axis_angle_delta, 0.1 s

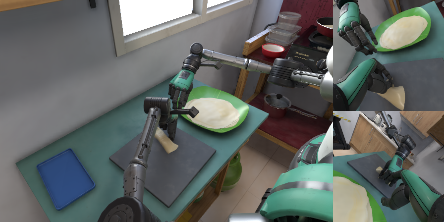R 547 -112 85, -7 27 -96, -22 93 28, 40, tips 15 19 125, 24 75 125, 6 75 126, -10 40 66, -22 39 59. L 500 -7 27, -14 6 -99, -50 86 12, 0, tips 16 -40 123, 17 -54 124, 7 -43 71, -10 -40 63, -21 -39 56. Base. Camera 150 411 611, 51 -57 -65, -74 -67 0

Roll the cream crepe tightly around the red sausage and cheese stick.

right position: 0.0 0.0 0.0; gripper: 4.0; thumb: 0.0 0.1 0.0; index: 0.0 0.0 0.0; middle: 0.0 -0.1 0.0; ring: 0.0 0.0 0.0; little: 0.0 0.0 0.0
left position: 0.0 0.0 0.1; rotation: 0.71 0.02 0.71 0.7; gripper: 0.1; thumb: -0.1 0.5 0.2; index: -0.1 -0.4 0.2; middle: 0.0 0.0 0.3; ring: 0.0 0.0 0.3; little: 0.0 0.0 0.3
base: 0.0 0.0 0.0
